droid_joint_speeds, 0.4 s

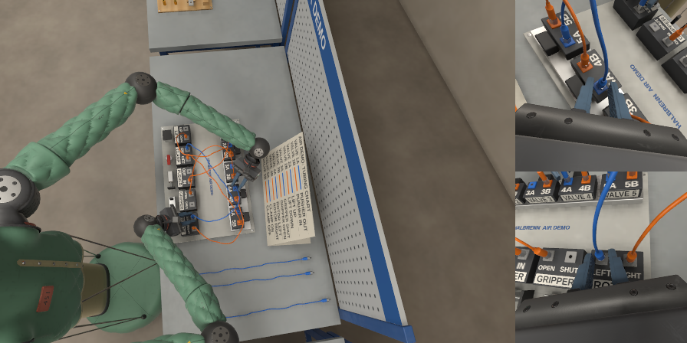R joints 80 3 -120 120 20 -90 118, 523 207 924, 71 19 -68, 26 -97 0, 24. L joints 69 52 -91 82 123 -86 -112, 734 322 924, -51 -50 -70, -70 71 0, 24. Torso joints 823. Base. Camera 686 -69 2295, 10 31 -95, 99 -15 6

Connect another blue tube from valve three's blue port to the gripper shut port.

[0.04, -0.02, 0.06, 0.21, 0.07, -0.20, 0.05, 0.78, 0.09, 0.00, 0.04, -0.13, 0.04, -0.17, -0.04, 0.78, 0.002, 0.000, 0.000, 0.000]
